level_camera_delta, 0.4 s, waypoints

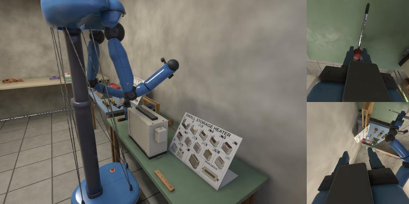R 83 213 1232, -19 47 86, -74 50 -44, 60. L -249 646 1410, -5 100 -2, 50 1 -87, 26. Base. Camera 708, 0 32 95, 100 0 0

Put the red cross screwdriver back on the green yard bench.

R499500500499500499500 L500510502500500500474 B500500500
